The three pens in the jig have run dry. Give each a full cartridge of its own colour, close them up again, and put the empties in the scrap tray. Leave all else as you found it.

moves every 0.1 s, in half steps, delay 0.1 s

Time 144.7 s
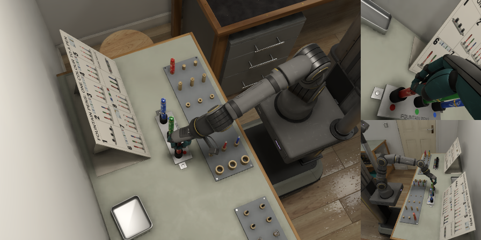C564 R512798373500600501400500501000t517537602i519543603m502549605e604737416

hold
hold
R499506502t498517491i498492496m501491496
R501504502t497506497i498499499m500497498
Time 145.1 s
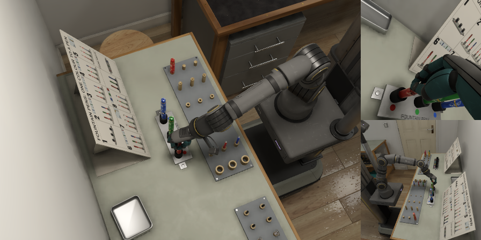C564 R512798373501600501400501501000t517537603i519543603m504549605e604737416

R501498502t496492501i499507502m500503500
R499494502t495487502i500510502m500505500
R499486502t495486502m500504501
R499480502t496488502i500505501m500503501
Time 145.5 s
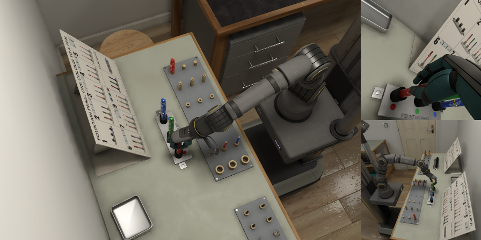C564 R512798373501600501400501502011t514529604i518551605m504553605e604737416

R499476504t499496500m500501500
R498472506t500501500
R498470508
R498470508
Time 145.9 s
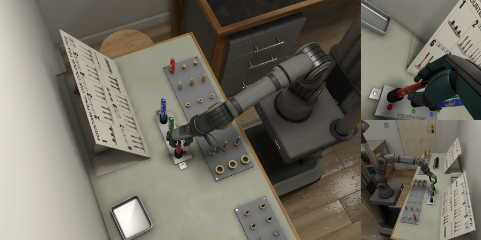C564 R512794374501600501400501502019t512523604i518554605m504555605e604737417

R498472508
R497474503
hold
hold
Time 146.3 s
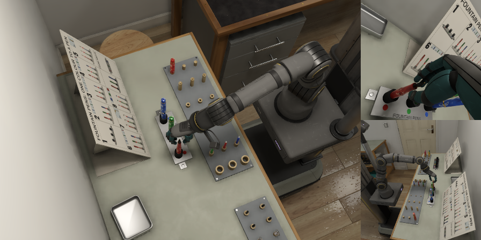C564 R512790374501600501400501502018t512524605i518554605m504555605e605736417

hold
R499498502
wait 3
R498498501t500503500i500497500m500498500
R497498503t500505500i500495500m500496500
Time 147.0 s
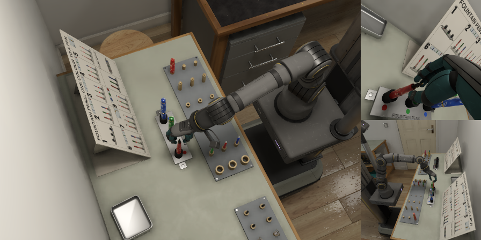C564 R512789374501600501400501502018t512524605i518554605m504555605e605736418

Rt500505500i500494500m500496500
Rt500505500i500495500m500495500
Rt500502499i500498499m500499500
Rt501506498i499496498m500498499
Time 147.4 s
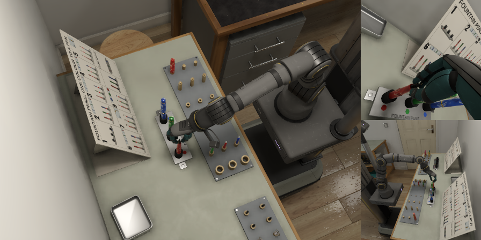C564 R512789375501600501400501502007t513529605i518549606m504550605e605736418

R499502502t500501500i500499500m499500500
R499506502t500504499i500496500m500499500
Rt501507498i500494498m500498499
R500508500
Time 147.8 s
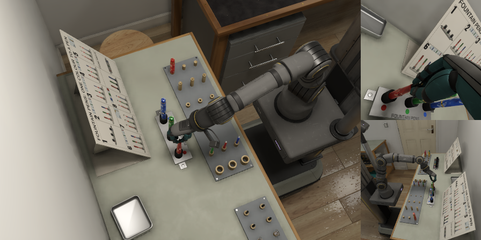C564 R512789375501600501400501502004t513531604i518547605m503549605e605736418

R498508499t501505499i499496499m500499500
R498510499500500500500t501506498m500499500
R498512499t502507498i499494498
Rt502506498
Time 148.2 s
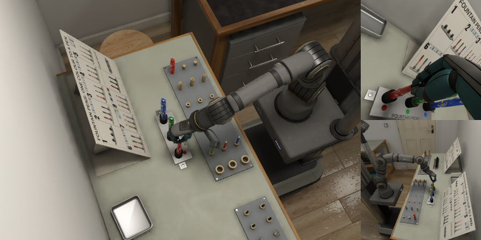C564 R512789375501600500400501502002t512533604i517547605m503547604e605736418

R499512502t502504499i500495498
hold
Rt502506498i500494498
Rt502504499i500496499
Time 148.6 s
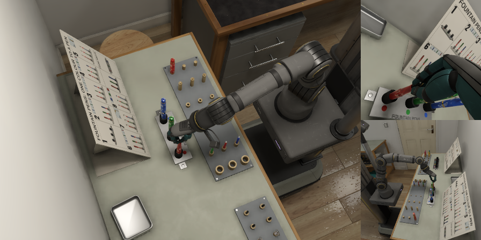C564 R512790375500600500400500502001t512533604i518546605m503547604e605736418

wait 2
R498512499i499495498
R498516499
hold
R498520501
Rt503504499
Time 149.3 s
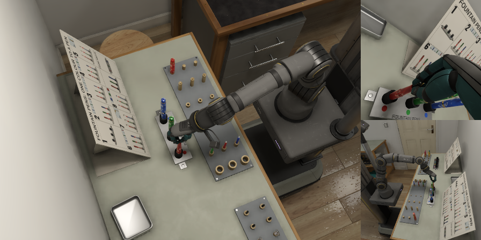C564 R512790375500600500400500502001t511533604i518547605m503547604e605736418

R499522502
R499524502i500494498
R499526502t502504499i500495498
R498526501
R496516501t503508498i499493498
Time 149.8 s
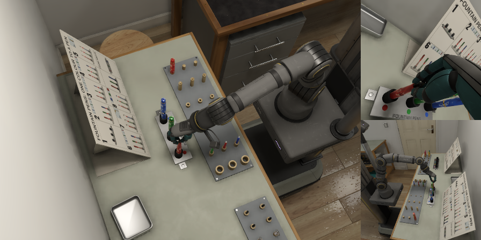C564 R512792375501600500400501502004t511531604i518549606m503547604e605736417

Rt502509497
Rt502508497i499495498m500499500
Rt502509497i499494498
Ri499493498m500499500
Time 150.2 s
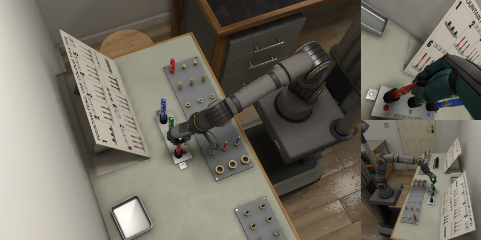C564 R512793375500600500400500502000t511534603i518546605m503547604e604737417

hold
Rt503507498
Rt503505498i500495498m500501500
Rt502504499i500497499
Rt502502499i500498499
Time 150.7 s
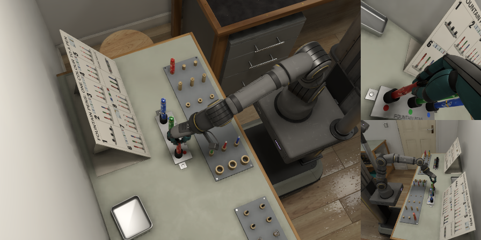C564 R512793375500600500400500502000t511533604i517546605m503546604e604737417

Rm500501501
Ri500499499
R499502502t500501500i500499500m500500499
R499500502t499500500i500501500m500500499
R499498502500494500500t500499500i500502500m500501499
R499496504500488500500t500498500i500503500m500502500
R499488504500478500500t501497500i500503500m500503500
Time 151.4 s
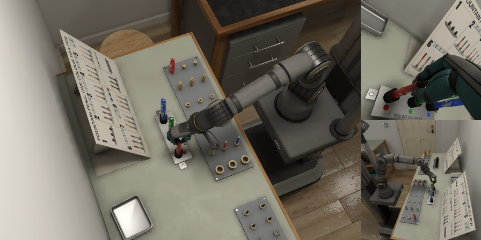C564 R512793375501600501400501501003t510531604i518546605m503547604e604737417

R499480504500470500500t501494500i500508500m500506501
R499476504500464500500t501489500i500512500m500512501
R496476507500462500500t501485500i500515500m500515501
R491480514500462500500t501488501
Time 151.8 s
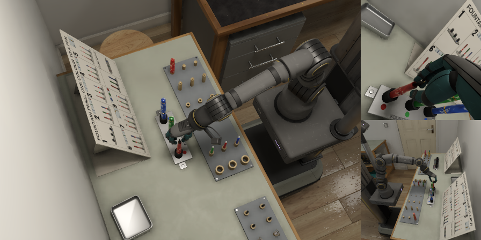C564 R512791375501600501401501487017t511525604i518555605m503554604e605736420

R489488522500462500500
R485494535500468500500
R481498542500474500500
R478502552
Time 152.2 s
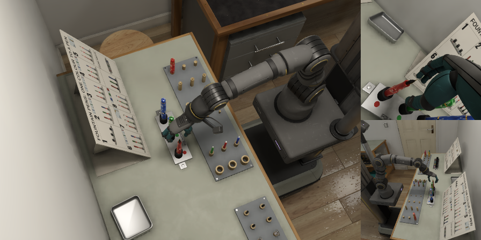C564 R510789378500600501405501467039t512513605i518565605m503565605e605735422

R477504554
R478504550
R481502540
R485500529
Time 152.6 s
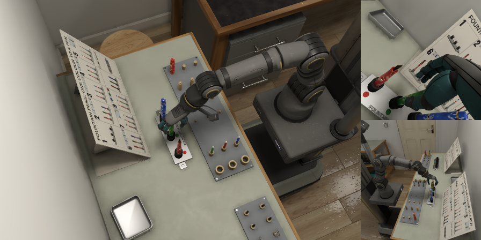C564 R507789386500600501408501461040t512513605i518565605m503565605e603735424

R488500519
R492500512
hold
hold
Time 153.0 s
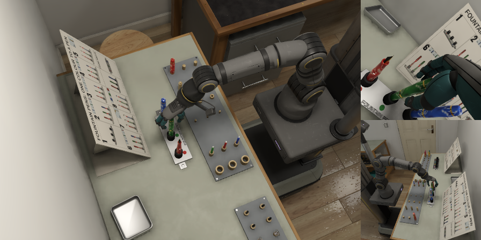C564 R505789390500600501408501461040t512513605i518565605m503565605e602736425

hold
hold
R500500500t501506500i500496501m500495501
hold
Rt500506500i500496500m500495500
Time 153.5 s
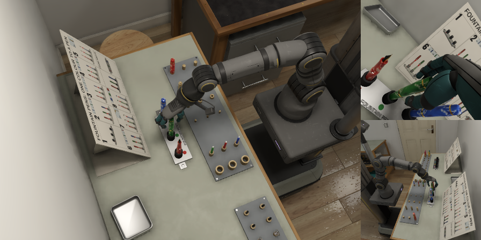C564 R505789390500600501408501461035t512516605i518563605m503563606e602736425

R500500500t500506500i500494500m500494500
Rt500505500i500494500m500494500
Rt500505500i500495500m500494500
Rt500505500i500494500m500494500
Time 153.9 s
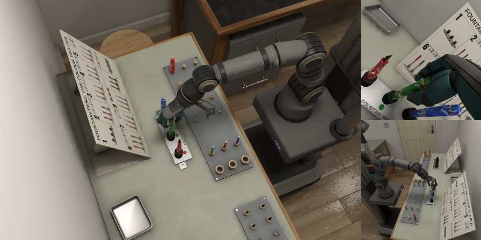C564 R505789390500600501408501461022t513522605i518557606m503556606e602736425

Rt500505500i500494500m500494500
Rt500506500i500494500m500494500
Rt500501499
Rt500508497i500495498m500497498
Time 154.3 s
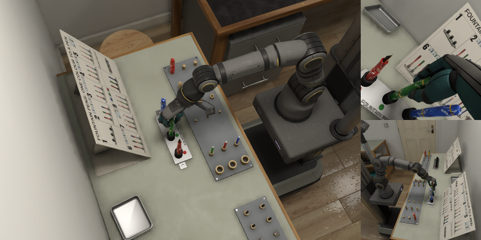C564 R505789390500600501408501461013t513525605i518552606m503550607e603736425

R500498500t501515495i500492497m500496497
R500494500t502520493i499489495m500494496
R500492500
R499490502i499489496
R499488502
R499486502
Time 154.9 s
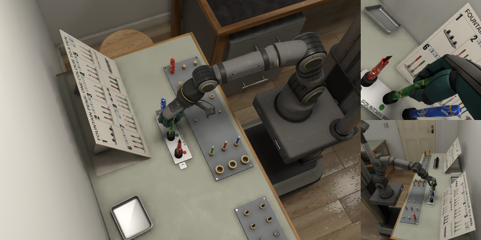C564 R505789390500600501408501461010t513528604i518550605m503550605e603736425

R502490501t501515495i499490497m501494498
R500494500t501512496i499492497m501495498
R500494500
R499494502
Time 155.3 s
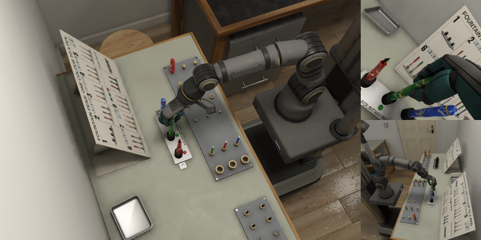C564 R505787390500600501408501461010t513528604i517551605m503550605e603736425

hold
hold
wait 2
R500492500
R500484500t500511497i500493498
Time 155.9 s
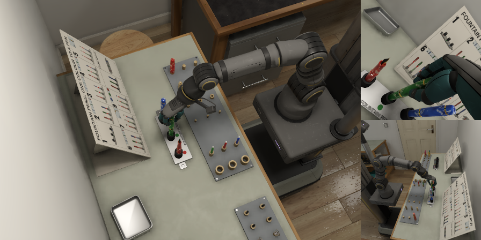C564 R505786390500600501408501461010t513527604i517551605m503550605e603736425

R498472499m501495498
R498464499
R498456499t500511497m500496498
R501452498
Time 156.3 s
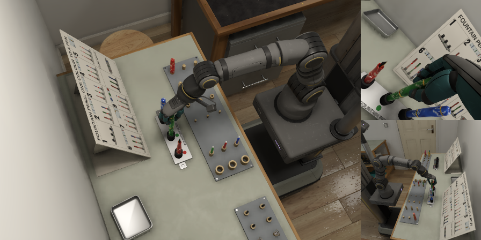C564 R505783390500600501408501461011t513527605i518551605m504550605e603736425

R501448498i499494498
R501446498t501510497
R502446501
R508452507
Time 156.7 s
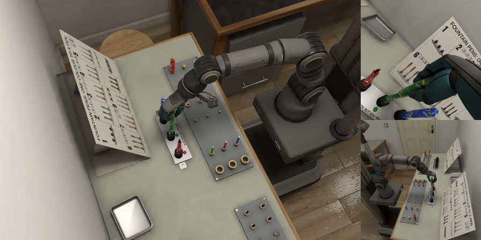C564 R505775389500600501408501461011t512527605i518551605m503550605e603736425

R528462519
R546474535
R559486552
R559498566
